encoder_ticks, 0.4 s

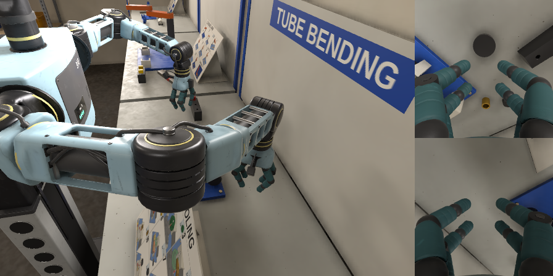R joints 97 32 -108 82 -82 76 79, 539 -159 162, 0 0 -100, -86 52 0, 32, tips 18 -24 131, 19 24 131, -19 24 131, -19 -24 131. L joints 91 76 -104 117 -95 79 90, 405 323 139, -1 -1 -100, 65 76 -1, 35, tips 18 26 131, 19 -26 131, -19 -25 131, -19 25 131. Torso joints 741. Base. Camera 315 -601 685, 16 77 -62, 98 -20 2
3149,2416,818,2976,1116,2918,2942,32,18,-24,131,19,24,131,-19,24,131,-19,-24,131,3086,2918,865,3375,968,2943,3071,35,18,26,131,19,-26,131,-19,-25,131,-19,25,131,741,0,0,2048

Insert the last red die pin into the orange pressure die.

3149,2415,818,2976,1116,2918,2942,32,18,-24,130,19,24,131,-19,24,131,-19,-24,131,3072,2895,888,3062,1023,2936,3092,35,18,26,131,19,-26,131,-19,-25,131,-19,24,131,742,0,0,2048
